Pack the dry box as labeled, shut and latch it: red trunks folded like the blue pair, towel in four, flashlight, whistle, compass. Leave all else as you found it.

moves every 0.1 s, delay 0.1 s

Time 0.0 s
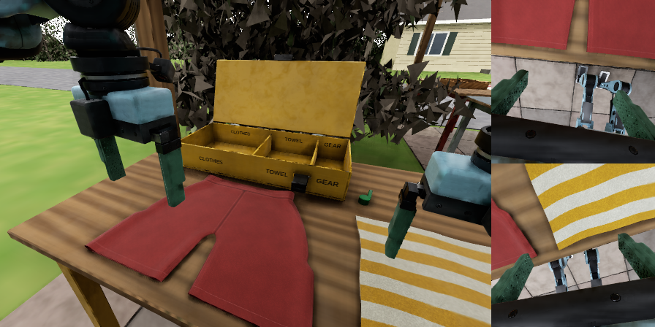C528 R557554291500600501587500451110e605533240 L465540314500600500587500451110e392491288 E530527

hold
E491500
E468501
E435503
E402505
E376506
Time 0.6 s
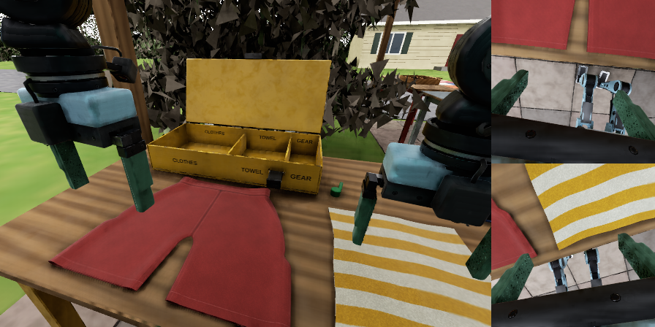C528 R546554300500600501594500466110e601533257 L452540307500600500594500466110e384491270 E520528

E361506
E360506
E373505
E399504
E435503
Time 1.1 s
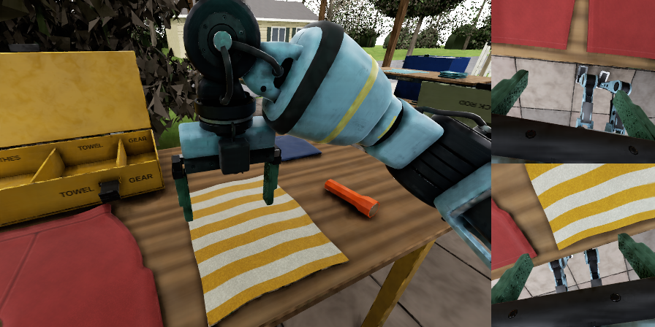C530 R493553313500600500595500530110e563532313 L414539262500600500595500530110e382490191 E483529

hold
hold
hold
hold
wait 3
E511509
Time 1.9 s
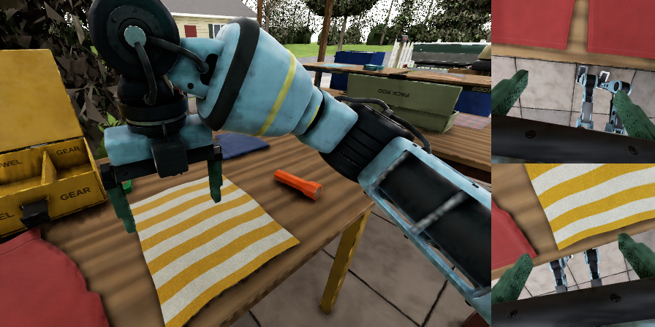C530 R474553310500600500586500550110e542532325 L409539242500600500586500551110e394490166 E470530

E537530
E572557
E603582
E622597
E623599
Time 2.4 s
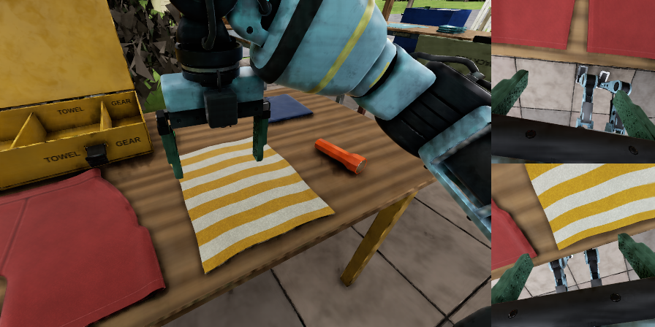C541 R495549316500600500596500528110e564528314 L414535265500600500596500529110e382486195 E484541

E607586
E576561
hold
hold
hold
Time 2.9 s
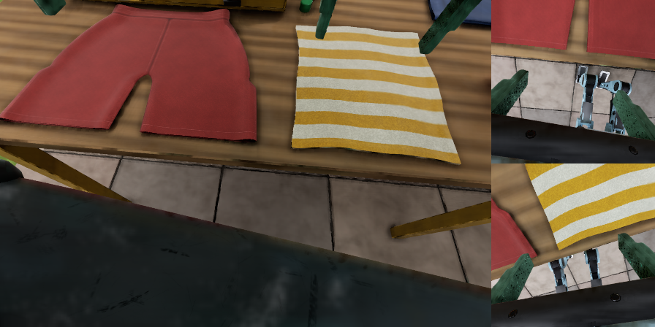C565 R538542313500600501597500477110e597521277 L443528310500600500597500477110e380479265 E514565

hold
hold
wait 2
R504500503
R510500506501500499500e506493495
R517500510503501499500e512489491
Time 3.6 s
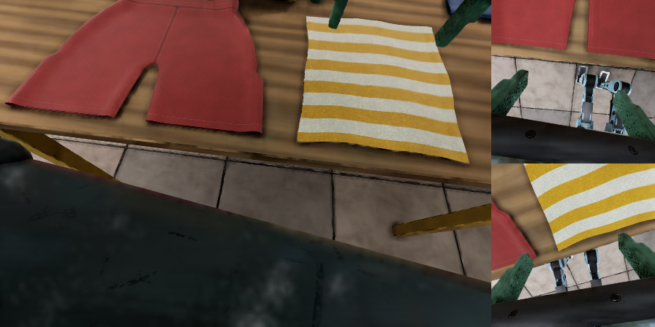C566 R540542314500600501597500475110e598521276 L444528311500600500597500475110e380479267 E515566

R523499514504501499500e514486488 Le500500499
R530500519504502499500e516483484
R536499523506502498500e516477481
R538498525506502498500e513481483
R538498526506502498500e510492489
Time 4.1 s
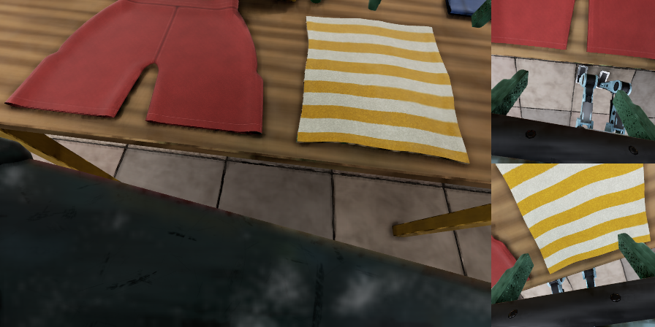C566 R555541324503600509596500472110e605512268 L444528311500600500597500475110e380479267 E515566

R539498526506502498500
R539499525506502498500
R539500524506502498500
R539499524506502498500
R539498524507502497500
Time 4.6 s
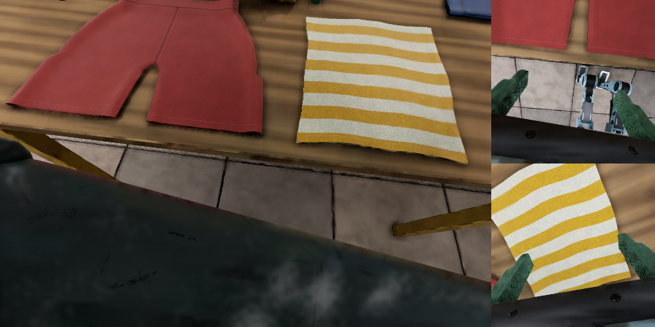C566 R576541338506598519595500469110e610511265 L444528311500600500597500475110e380479267 E515566

R539498524507502497500
R538498525506502498500
R538499525506502498500
R538499525506502498500
R539499525506502498500
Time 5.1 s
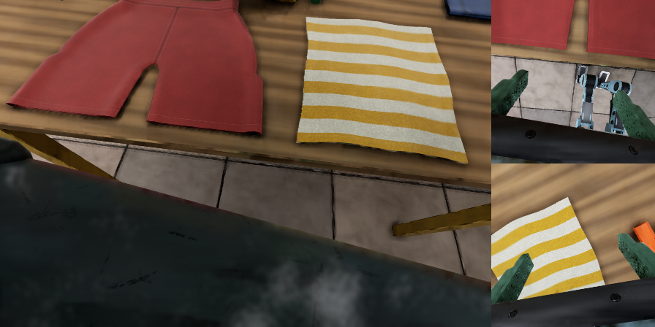C566 R598540351511595530594500465110e611513264 L444528311500600500597500475110e380479267 E515566

R538499525506502497500
R536499524506502497500
R531498521506501498500
R526498518505501498500
R518498513504501499500
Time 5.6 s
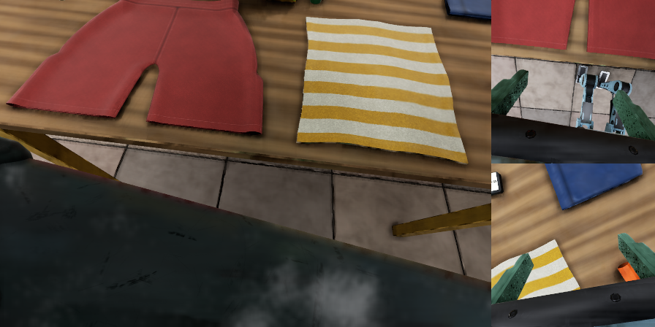C566 R617540364515591539593500462110e606513269 L444528311500600500597500475110e380479267 E515566

R511499509
R505499505501500499500
R501500502
hold
hold
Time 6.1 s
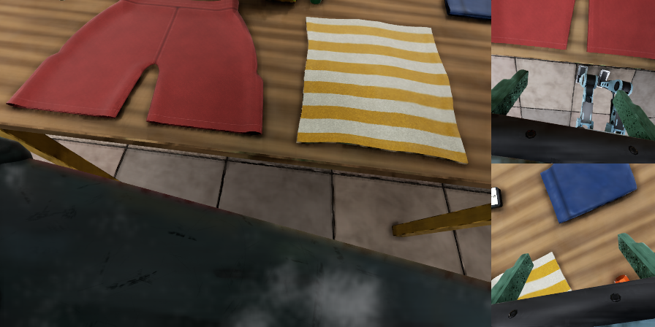C566 R621539367517590541592500462110e601513272 L444528311500600500597500475110e380479267 E515566

B500500501
B504503509
B511508523
B519514539
B526519553
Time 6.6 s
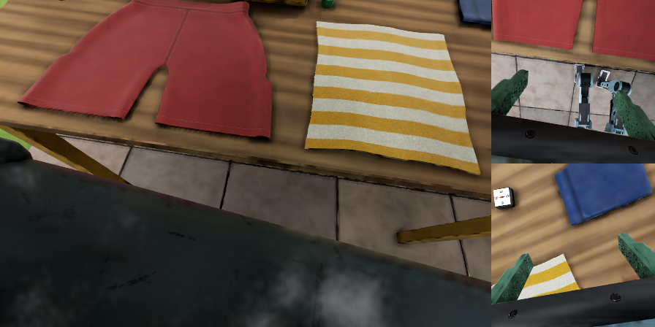C566 R621539367516590541593501462110e603513270 L444528311499600500597501475110e381479268 E515566

B530522563
B532524568
B532525568
B530523564
B526520556
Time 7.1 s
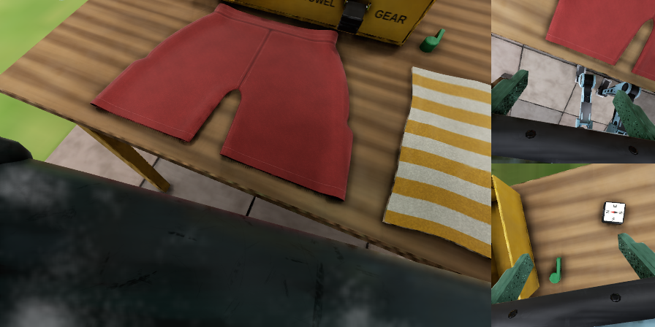C566 R621540367517590541592500462110e604513267 L444528311500600500597500475110e382479268 E515566

B521515545
B514510529
B506504513
hold
hold
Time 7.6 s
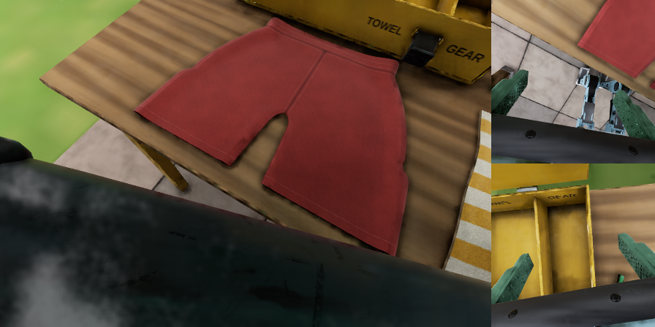C566 R621540367517590540592500462110e602513271 L445529311500600500597500475110e380479267 E515566

hold
hold
hold
hold
hold
E495493
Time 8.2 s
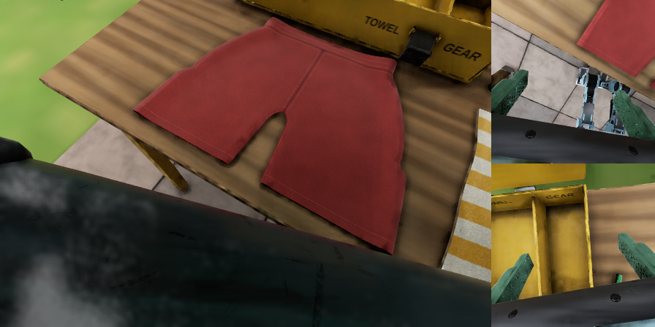C566 R621539367517590541592500462110e601513272 L444528311500600500597500475110e380479267 E515566

E482471
E463441
E449418
E447415
E460436
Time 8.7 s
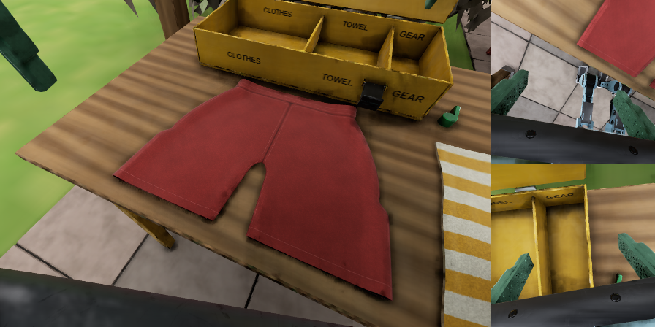C552 R600543380510590543597500476110e595517283 L434532297500600500600500490110e377483245 E506552

hold
hold
hold
hold
hold
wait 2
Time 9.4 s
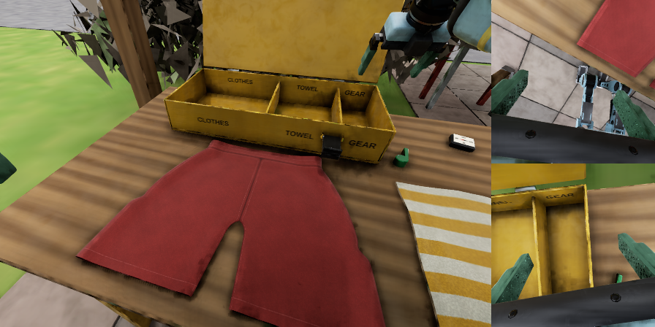C542 R584546387506590544599500487110e589520290 L427535288500600500600500501110e376486229 E500542

hold
L498500500500499500500
L495500500501498499500
L492499499501497498500
L490499498501496498500e494505491
L487500498501495498500e493505489
L485500498501494497500e490508487
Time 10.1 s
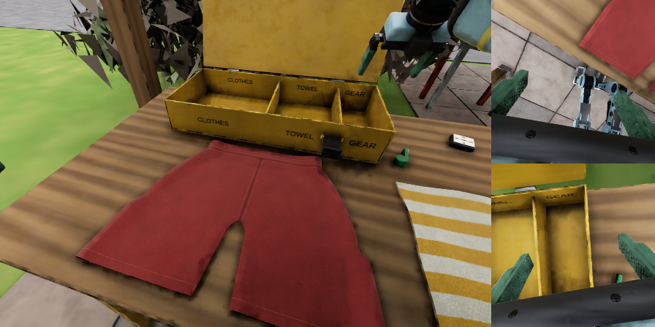C542 R584546387506590544599500487110e589520290 L425535287502600501600498504110e374488226 E500542

L483501497502493496500e489512486
L481502497502493496500e487515485
L481503496501493495500e486517485
L481505496501492494500e486519485
L481507495501492494500e485523485
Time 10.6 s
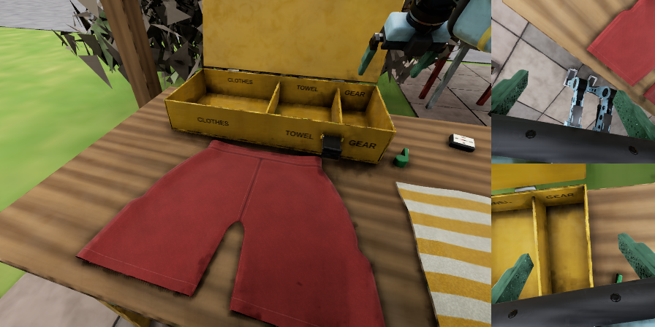C542 R584546387506590544599500487110e589520290 L415536286509599505598490518110e368495219 E500542

L482509495501492493500e485526486
L484511496501493492500e485529488
L487513497500494491500e486531491
L490515498500494491500e487533494
L494517499500495491500e488536498
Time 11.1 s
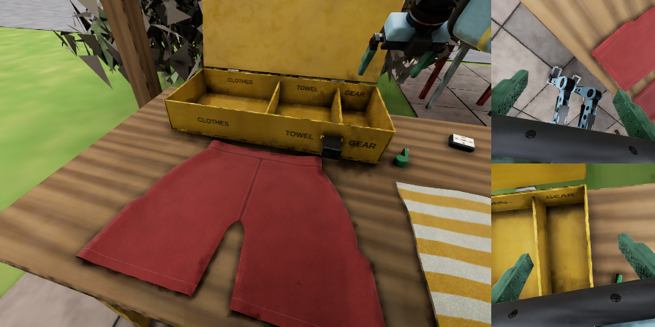C542 R584546387506590544599500487110e589520290 L406541283523597508592475531110e359510212 E500542

L500518501499498491500e490537503
L505519503498499491500e492537508
L509519505498500491500e494536512
L514518506499502491500e495535516
L519517507499504492500e498534522
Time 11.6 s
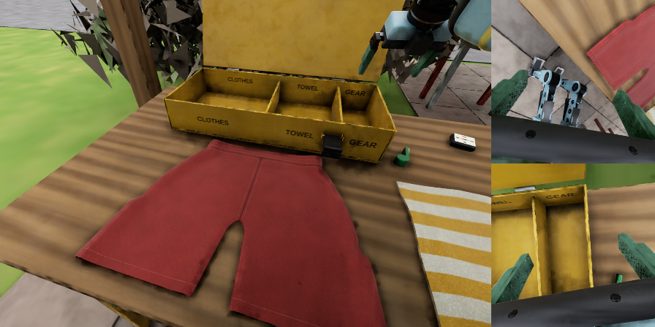C542 R584546387506590544599500487110e589520290 L406549284538592509585462536110e354529214 E500542

Re500499499 L525514508499506494500e501531528
L528513509498507495500e504527532
L532510509499508496500e507522535
L534509508499509498500e509518537
L536506506500510500500e512512539
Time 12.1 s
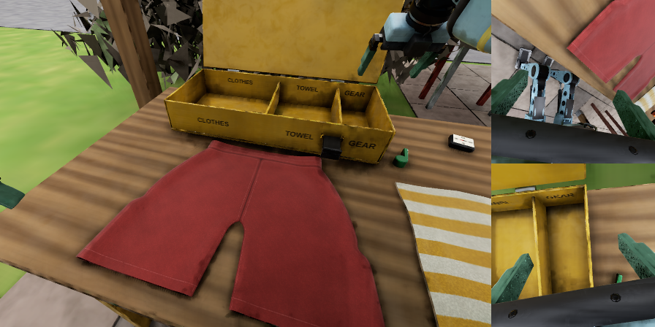C542 R584547387506590544599500487110e589520290 L418558288550587502583452528110e355546229 E500542

L537504506500511501500e514506539
L536503504500511503500e516501539
L535502502501511504500e518497538
L534500501502511506500e519492537
L532500500503510507500e520487534
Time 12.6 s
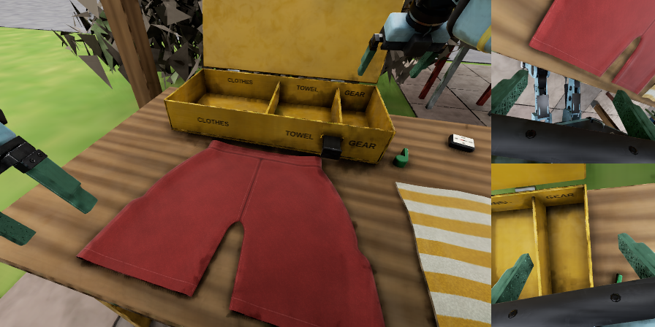C542 R584547387506590544599500487110e589520290 L440561292546588491589455509110e363549251 E500542

L530500498503509508500e520485531
L527500497503509509500e521482529
L523501497504508509500e522480526
L520501497504507509500e521479522
L517500497504507510500e520478519
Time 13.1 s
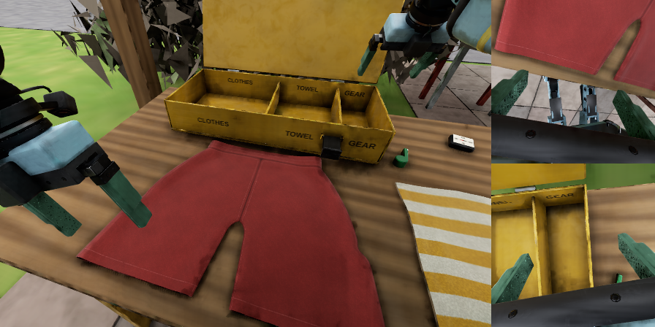C542 R584546387506590544599500487110e589520290 L456561291529595489595470491110e374540268 E500542

L514500498504506510500e519477516
L512501498504505509500e517480513
L509501499504504508500e516483511
L508500499504503507500e515482508
L506501499504503507500e512484506
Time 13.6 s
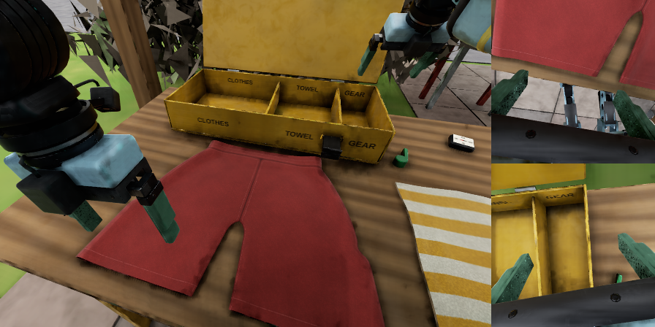C542 R584546387506590544599500487110e589520290 L463562290511599494597488479110e384529276 E500542

L504500499503503506500e510485504
L503501499502502505500e508489503
L502500500502501503500
hold
L501499500501500501500
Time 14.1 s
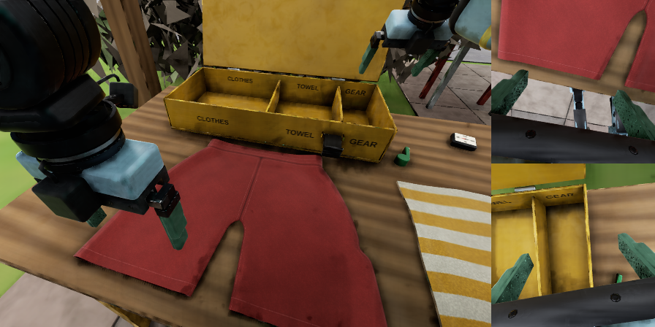C542 R584545387506590544599500487110e589519290 L465561289500600499597500475110e390521279 E500542

hold
L500501500500500500500
hold
hold
R500501500
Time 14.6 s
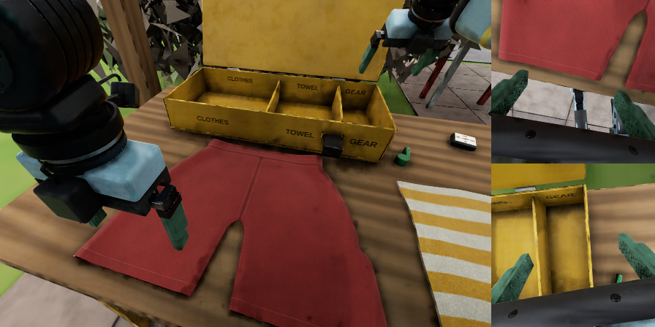C542 R584545387506590544599500487110e589519290 L465561289500600500597500475110e390521279 E500542

Re501499500 Le500498500
L500501500
R500500500e502494498 Le498495499
R500503500e503493498 Le499493498
Re503491498 Le499490498
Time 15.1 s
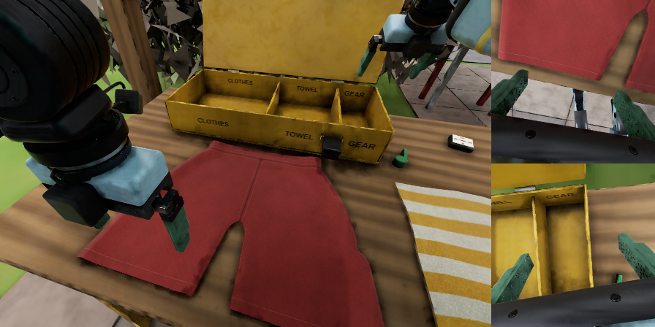C542 R584548388506590544599500487110e589521291 L465564290500600500597500475110e390522279 E500542

Re503493498 Le499491498
Re502491498 Le499490498
Re502493499 Le499492498
R500500500e502492498 Le500492499
Re502490498 Le499490498
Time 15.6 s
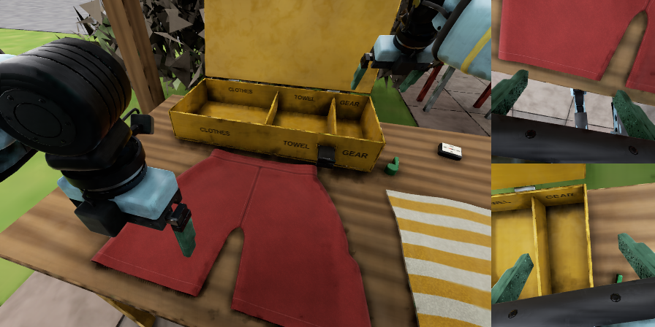C542 R584558390506590544599500487110e591526292 L465573292500600500597500475110e389527281 E500542

R500500500e501490498 L500500500e499489498
Re501492499 Le500491499
R500499500e500493499 Le500492499
Re500494499 L500499500e500493499
R500500500 Le500496499
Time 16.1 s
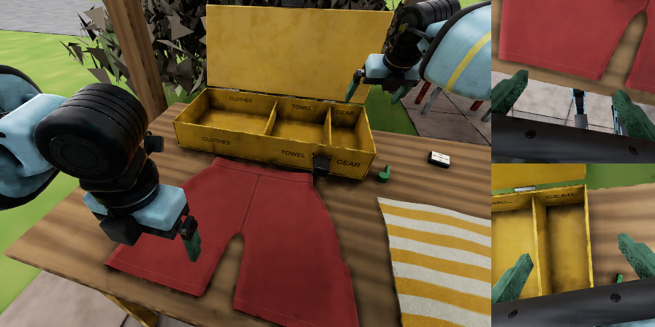C542 R584567393506590544599500487110e591531294 L465583295500600500597500475110e389531282 E500542

hold
hold
hold
hold
R496500496500500500497 L505500499
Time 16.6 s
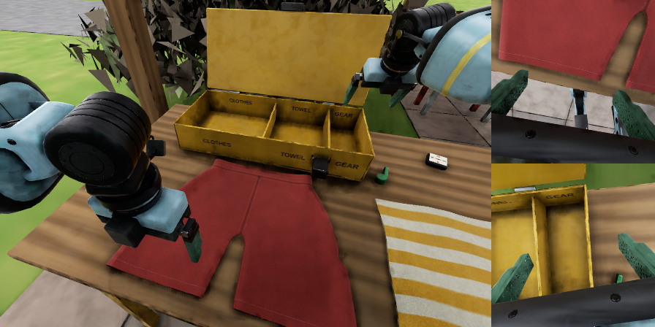C542 R584569393506590544599500487110e591532294 L465584296500600500597500475110e389532283 E500542

R491501491499501500491 L511502497500500500493
R486501485498501501500 L518503496
R480502479497501501489 L525504495500500500486
R473503472496502501500 L533505493
R467503467495503501489 L539507492500500500492
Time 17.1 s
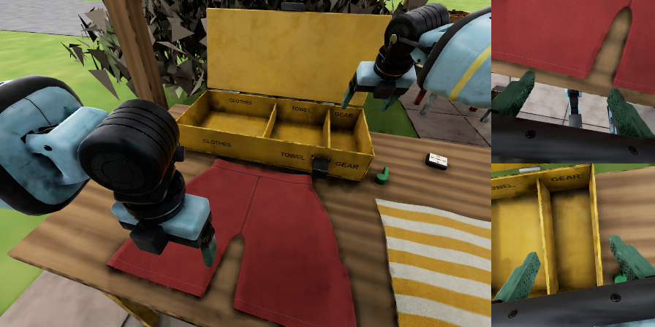C542 R578569387506591542599500486090e597531292 L473585294500600500597500475094e396532287 E500542

R465503464494503501500 L541507492
R465504463494503501490 L542507492500500500492e542499514
R465504464494502502500e503499498 L542507492e543498512
R464504464494502502490 L542507492500500499491
R465509463494503501500 L542509490
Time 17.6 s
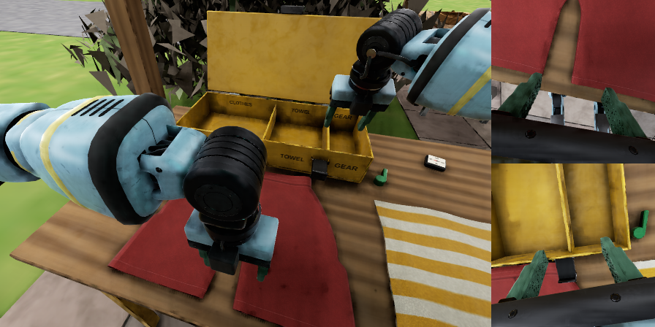C542 R557572366506595532598501480062e602530289 L497591289499600499597501475071e418532296 E500542

R464504465495503501490 L543505492501500499492
R466513466494502501500 L542508491
R468520469495502502496 L542508492500500500492
R476531477496502501500 L543508493e542503497
R485540486497501501500 L542509492500500500493e543503494
